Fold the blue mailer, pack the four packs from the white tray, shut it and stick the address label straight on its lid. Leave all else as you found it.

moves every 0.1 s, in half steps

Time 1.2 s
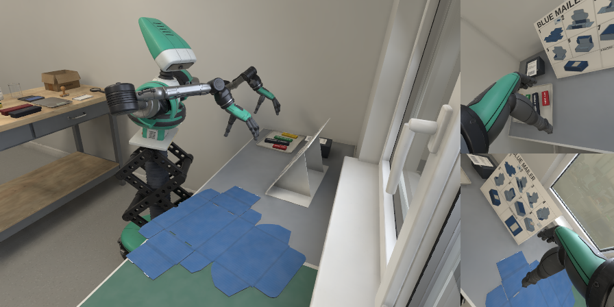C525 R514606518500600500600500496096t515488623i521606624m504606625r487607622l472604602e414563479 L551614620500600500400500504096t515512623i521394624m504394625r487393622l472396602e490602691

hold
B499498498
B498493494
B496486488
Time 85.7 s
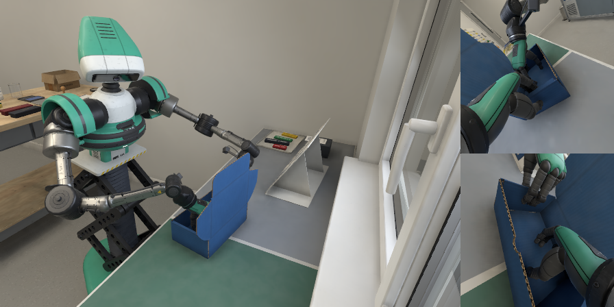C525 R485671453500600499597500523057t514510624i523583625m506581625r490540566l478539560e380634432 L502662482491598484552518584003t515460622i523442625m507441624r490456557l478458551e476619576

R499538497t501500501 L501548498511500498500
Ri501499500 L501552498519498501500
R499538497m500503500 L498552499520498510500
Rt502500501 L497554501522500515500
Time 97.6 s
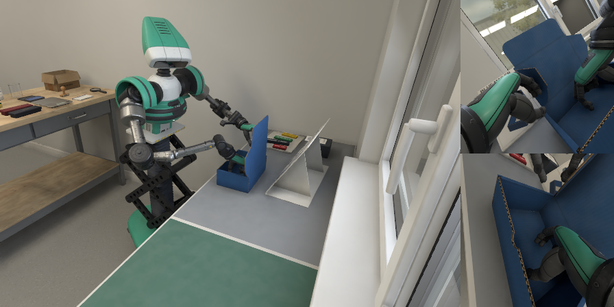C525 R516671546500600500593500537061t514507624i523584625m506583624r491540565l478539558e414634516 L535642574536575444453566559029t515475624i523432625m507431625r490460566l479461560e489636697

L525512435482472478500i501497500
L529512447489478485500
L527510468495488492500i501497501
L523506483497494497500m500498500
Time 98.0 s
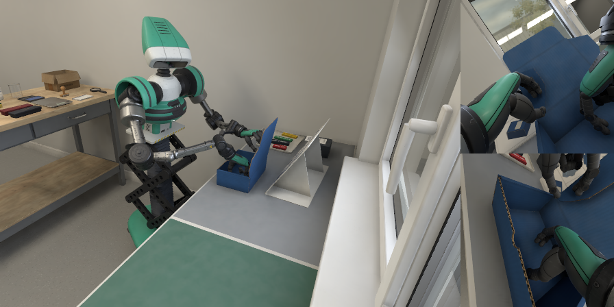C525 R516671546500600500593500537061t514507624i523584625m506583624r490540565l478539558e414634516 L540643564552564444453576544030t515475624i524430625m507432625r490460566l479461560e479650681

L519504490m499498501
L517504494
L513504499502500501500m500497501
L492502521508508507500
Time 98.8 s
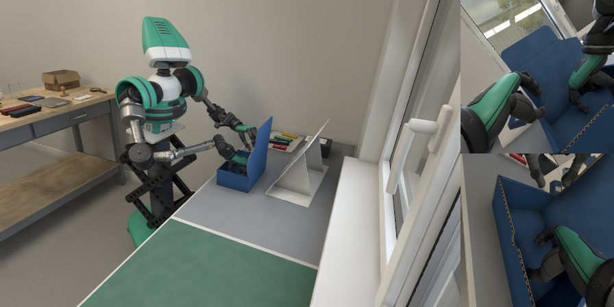C525 R516671546500600500593500537061t514507624i523584625m506583624r490540565l478539558e414634516 L528642572540575448449565556031t515476624i524430625m506430626r490460566l479461560e483644692

L418500501518498513500
L449502500514498509500i500501500
L483502500
hold
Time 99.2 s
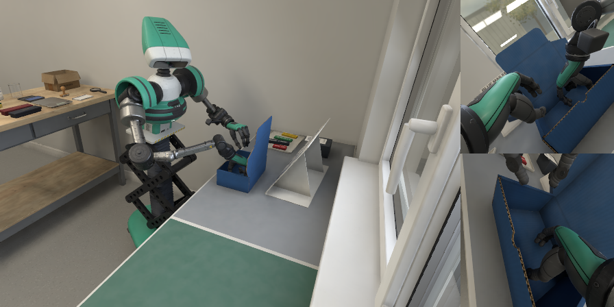C525 R516671546500600500593500537061t514507624i523584625m506583624r490540565l478539558e414634516 L519642573537581454445559560030t515476624i524431625m506430625r490460566l479461560e482645690

hold
hold
hold
hold
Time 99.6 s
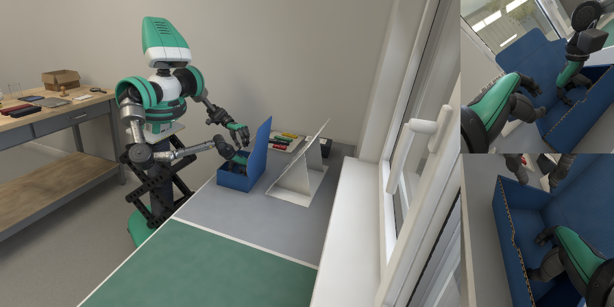C525 R516671546500600500593500537061t514507624i523584625m506583624r490540565l478539558e414634516 L519642573537581454445559560030t515476624i524431625m506430625r490460566l479461560e483645690

R494490500m500501501 Lt500502500i500498500m500498500
R493444502r500500501l501500501 Lt500508500i500492500m500493500
R497402503t500500501i500501500m500501500 Lt500511500i500489500m500490500
R494392500t500498500m500502500 L498500499502502501500
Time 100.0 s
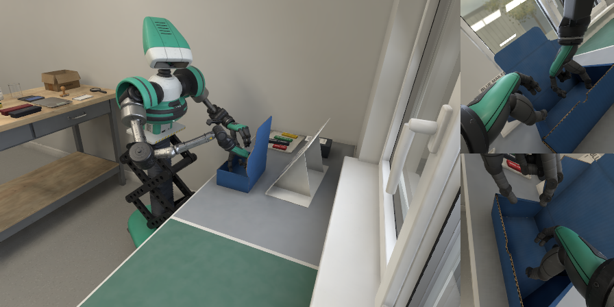C525 R515658546499600500593501537061t515509624i524585625m506585625r491540565l479539559e415632514 L519642572536581454445558560048t515484624i524422626m506422625r490460566l479461560e483645690

R484410479503498497500i500502500 L500502489511508506500
R474434450508494497500t500499500 L504506478521512512500
R466460421511492493500 L504506472528516517500
R464476403514490492500 L502506471528516517500
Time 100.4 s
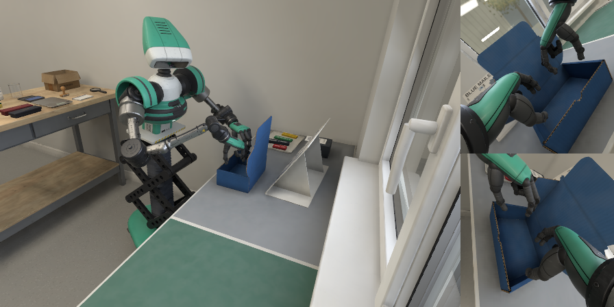C525 R509645534504600506591494541064t515507624i524586625m506586625r491540565l479539559e410626509 L519644568525590465447543573052t515487624i524420625m506420625r490460566l479461560e490641684

R467482396514490492500 L504506474529516515500
R474484394513492494500 L502506473529516515500
R485488392511496498500 L504506474528516517500
R494492391510496497500 L504506472526516516500e534468444
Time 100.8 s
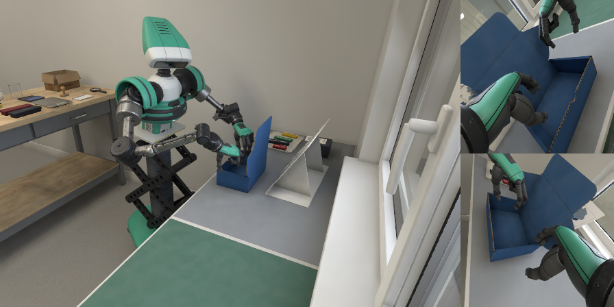C525 R504641511507599515588486545064t515507624i524586625m506586625r491540565l479539559e402623505 L519646563511598483453520586052t515487624i524420625m506420625r490460566l479461560e498636672

R499492390510496497500 L504506472526518516500
R498492397509498499500 L504510474527516514500
R498494437504500500500 L501534479519512512500
R498498478 L500560487512508507500
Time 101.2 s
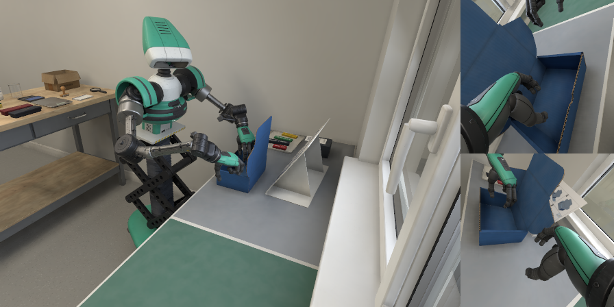C525 R503640494509597521587483545064t515507624i524586625m506586625r491540565l479539559e407619504 L519652558500600500462500593052t515487624i524420625m506420625r490460566l479461560e503631661

L499582497
L502590501500500500500
R501500503500500500500 L501578503
L500556500
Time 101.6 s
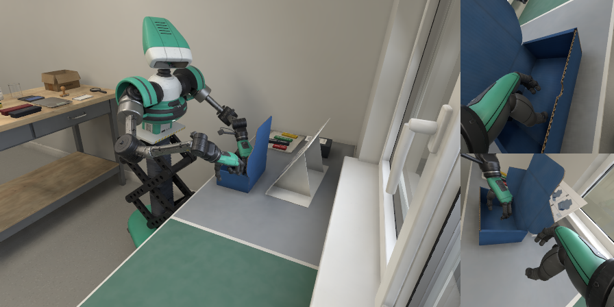C525 R503640494509598520588483545064t515507624i524586625m506586625r491540565l479539559e407619504 L519667558500600501463499593052t515487624i524420625m506420625r490460566l479461560e499636662

L500538500
L500528500
L499534504m500498500
L499542504
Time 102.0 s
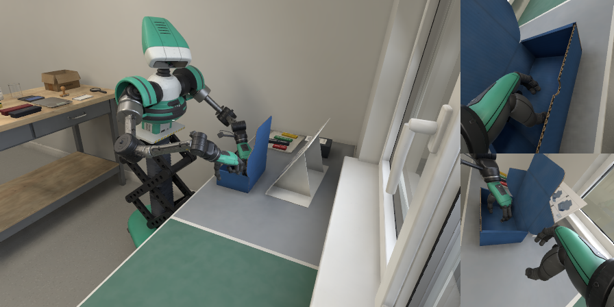C525 R503639495509597520587483545064t515507624i524586625m506586625r491540565l479539559e407619504 L519670557501600499463501593051t515487624i523421625m506421625r490460566l479461560e498637663

R503504497 L499544504
Li501497501m500498501
Lt501499501
Lt501498501i501496501
Lm500497501
Lt501498501i502495501
R507502494
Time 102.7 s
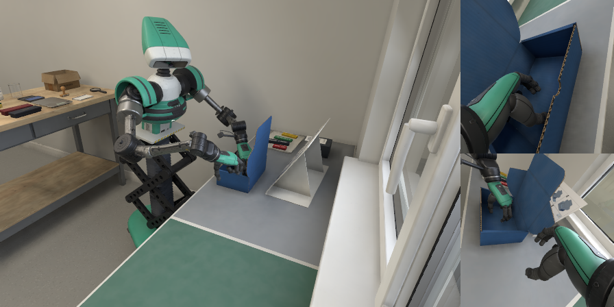C525 R503639495509597520587483545064t515507624i524586625m506586625r491540565l479539559e407620504 L519670557501600499463501593052t515487624i523422625m506420625r490460566l479461560e498637662

R509502493 Li502494500
R509504493 Lt501498501m500497501
hold
Li501495501
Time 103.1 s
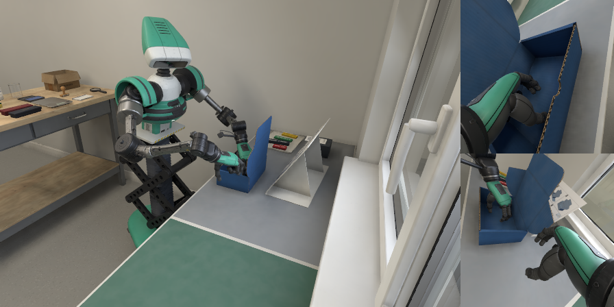C525 R503640494509597520587483545064t515507624i524586625m506586625r491540565l479539559e408619504 L519670557501600500463500593052t515487625i524420625m506420625r490460566l479461560e498637662

Li501495501
R508502497t500502500i500497500m500498500 Lt502498501m501497501
R531502490t500508500i500491500m500492500
R560504482t500512500i500487500m500488500
R575504477t500511500i500488500m500488500 Li500495500m500497501
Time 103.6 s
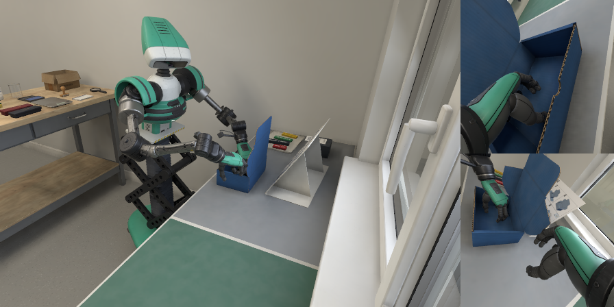C525 R509639493509597521587482545049t515514624i524578625m506578625r491540565l479539559e415617505 L519670557501600500463500593052t515486625i524420626m507420625r490460566l479461560e498637662

R575504481t500510500i500496500m500495500
R562502523t500503500i500496500m500495500
R542504565498502499500t500503500 Lt502498500
R499510566502510488500t500502499i500499500m500498499 Lt502498500
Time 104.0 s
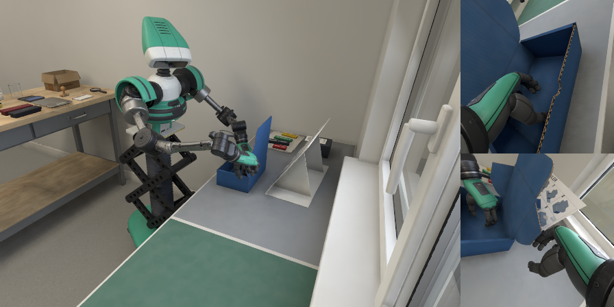C525 R521639498509598520588483545033t515522625i524570625m506570625r491540565l479539559e425615509 L519670557500600500463500593052t515487625i524420625m506420625r490460566l479461560e498637662

R455510545507520477500t501511498i499496499m500495498r500500498l500500499e381568481
R441510538509522471500t500501500i500500501m500499500r500500501l500500501e362560486
R455510545509522469500t500505499i500497500m500497500r500500499l500500499
R475510548509522469500t499496501i501500500m500502501r499500501l500500501 Li500495501
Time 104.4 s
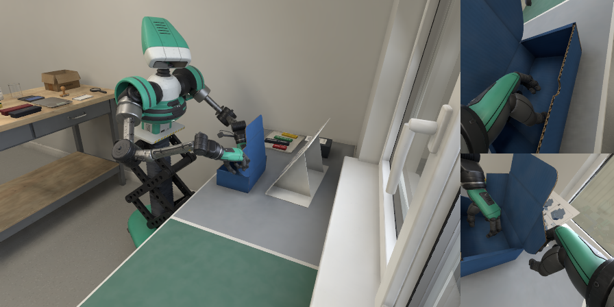C525 R512640508531593521588464530025t515528624i523569625m506567625r491540565l479539559e400628507 L519670557501600500463500593052t514487624i524420625m506420625r490460566l479461560e498637662

R488512549509522471500i501500500
R499512547507524471500r500500501
R508512546505524470500i502503500
R519512546503522469500i502504501 Lt503498500
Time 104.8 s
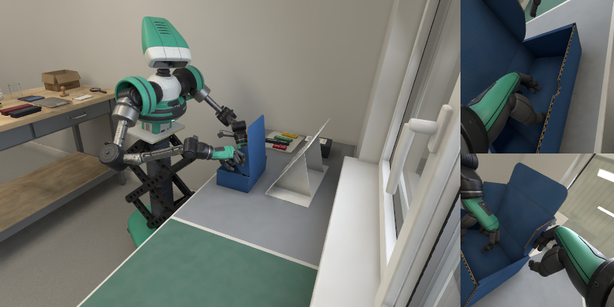C525 R511642518554582516582444513028t515525624i523567625m506569625r490540566l479539560e386635513 L519670557501600499463501593052t514487624i524420626m506420625r490460566l479461560e498637662

R529512543503522469500
R546512537501526470500
R564512528500526472500 Lt503497500i500494500
R561510514499520480500i501503500
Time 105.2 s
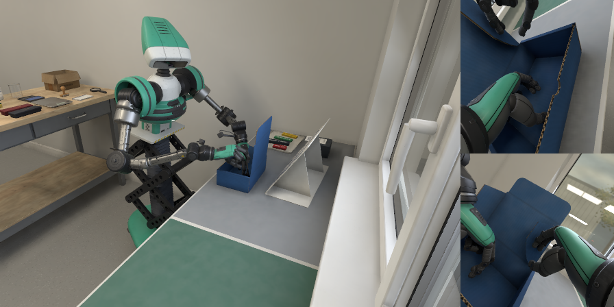C525 R520642526573568505568427499029t515525624i524568625m506569625r490540566l479539560e389649528 L519670557501600499463501593053t514487624i524420626m506419625r490460566l479461560e498637663

R544510502499512491500i500503500
R528508493500506496500 Lt503498501
R520506493m501502501
R518506492 Lt504498501
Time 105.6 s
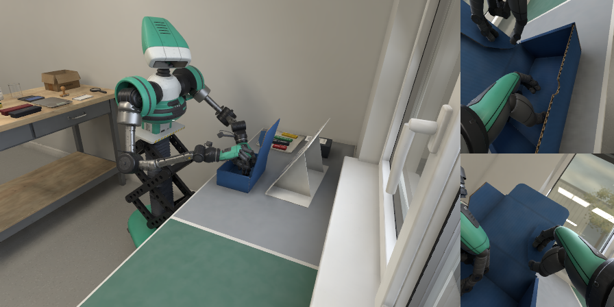C525 R526643526577564501564423496029t515525624i524570625m506567625r490540566l479539560e394653534 L519670557501600499463501593053t515487624i524419625m506419625r490460566l479461560e498637663

R514506490m501503501 Lt504498501
R484504492501492509500m500504501 Li500495500
R449502494502484518500i499499500m500505501
R431500508502486524500i499498500m500504501 Lt504498501i500496500
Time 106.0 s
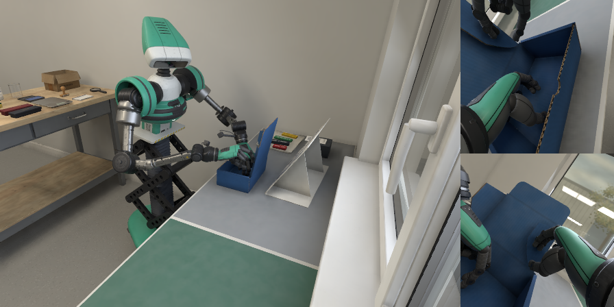C525 R521643526573568505568427499031t515525624i524571625m507570625r490540566l479539560e389649527 L519670557501600500463501593053t515487624i524419625m506419625r490460566l479461560e498637662

R432500528500492523500m499500500 Lm500498501
R437500547498498523500m500498500
R442498553498502523500 Li500496501
R463500535498502516500
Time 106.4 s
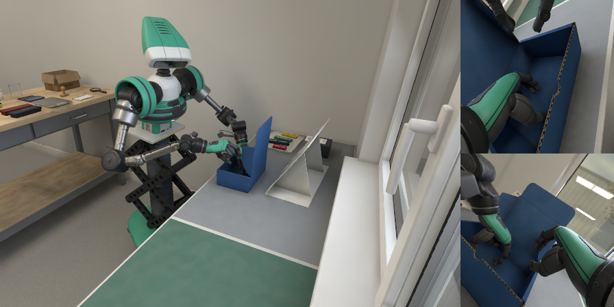C525 R506642535561579506579438502030t515524624i523569625m506570626r490540566l479539560e380648528 L519670557501600500463500593053t515487624i524419625m506419625r490460566l479461560e498637662

R488502510
hold
R504506495501500503500 Li500497500m500499501
hold
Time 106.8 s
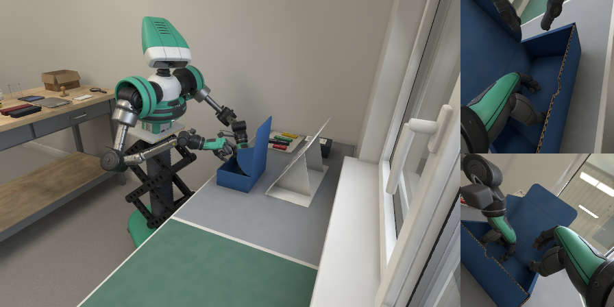C525 R504642536559580505581441502030t515524624i523569625m507569626r490540566l479539560e379648529 L519670557501600500463501593053t515487625i524419626m506419625r490460566l479461560e498637662

hold
hold
L503504497500500500500
hold
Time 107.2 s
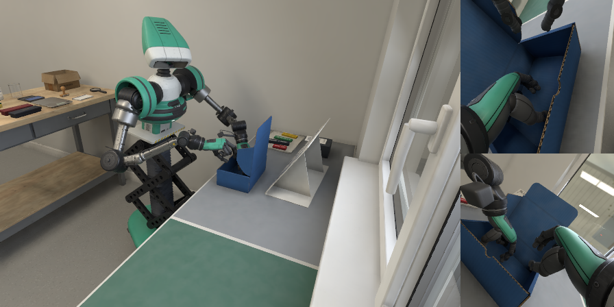C525 R504642536559581505581441501030t515524624i523569625m507569626r490540566l479539560e379648529 L519670557501600500464500593053t518485625i524417626m506418626r490460566l479461560e498637662

Lt501500500i500499500
R500498500 L499504502t498501500i500503500m500500501
Lt497501499m500499500
Lt497501499
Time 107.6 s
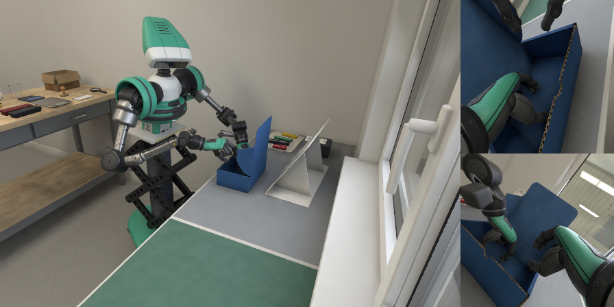C525 R504642536559581505581441501030t515524624i523569625m507569626r490540566l479539560e379648529 L520670557501600499464501593052t516486625i524419626m506419626r490460566l479461560e498637662

hold
L500500500500500500500
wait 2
Lm500501500
R499500502t500499500i500501500m500501500 Lt500502501i500499500m500499500
R482494514498504510500t500493500i500507500m500506500
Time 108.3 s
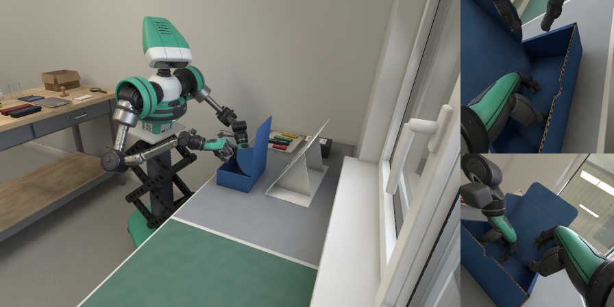C525 R505642536559581505581441501030t515524624i523569625m507570626r490540566l479539560e379648529 L520670557501600499464501593053t515487624i524419626m506419626r490460566l479461560e498637662

R457486529494512521500t500488500i500512500m500512500 Lt500502500
R448484495494512528500t500489500i500511500m500511500 L501484503504496501500i500499500
R455490443497506531500 L502460507503494503500
R464494407499502532500 L499428504502488501500
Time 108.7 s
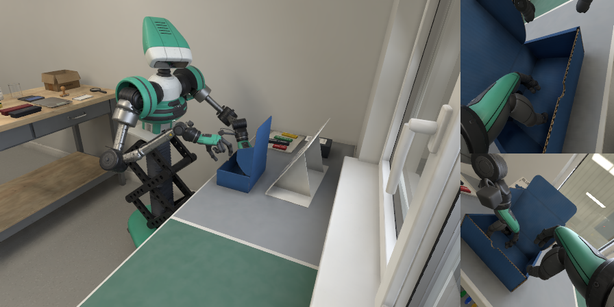C525 R496640536546589499589454498053t515513625i523581625m507581626r490540566l479539560e378646526 L520668557500600501462499592056t515489624i524418626m506418626r490460566l479461560e499635662

R470492397500500528500e500454444 L497406501500480500500
R479486396500496522500e504460455 L487412512496472499500
R489478398500494513500 L475434533495468496500
R496474398499494508500 L467456547494466493500
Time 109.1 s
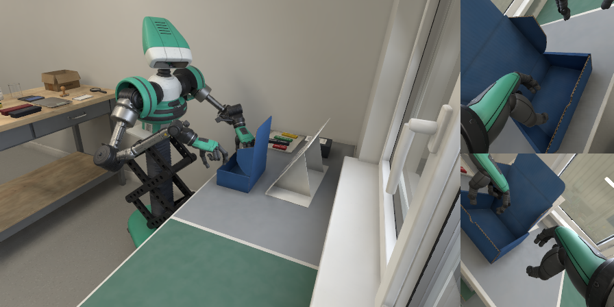C525 R489637511528596500596472499056t514512624i523582625m507582626r490540566l479539560e379637515 L517649561501600498444502583056t515489624i524418626m506418626r490460566l479461560e501633661

R498476399500494506500 L466472556494464493500
R498482426 L483486562497464497500
R499492468 L503496565500464500500
L513500567502462501500
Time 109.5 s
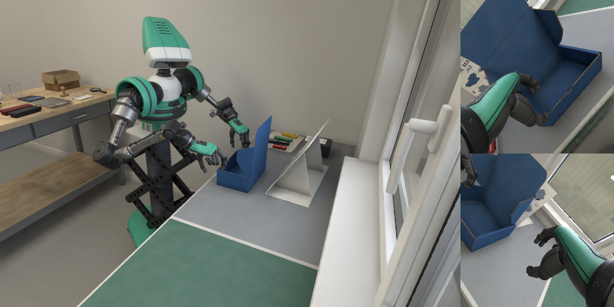C525 R489634496526597502597474502056t514512624i523582625m507582626r490540566l479539560e381632510 L514644573505600495425507565056t515489624i524418626m506418626r490460566l479461560e499635669

L517500568502462501500
L521502568502462501500
L525502563502462501500
L531504559502462501500
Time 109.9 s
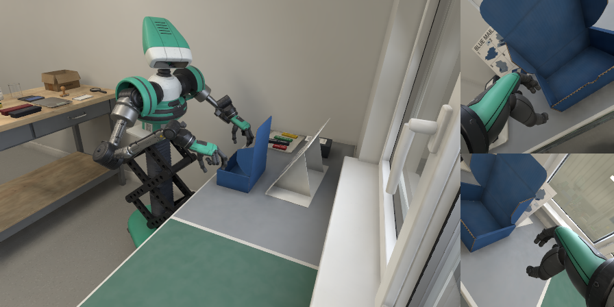C525 R489634496526597501597474502056t514512624i523582625m507582626r490540566l479539560e381632510 L519644588505600497409506542056t515489624i524418626m506418626r490460566l479461560e497637676

L541506556500462500500
L543506555500462500500e500494523
L543506555502462501500
L544504553502460501500
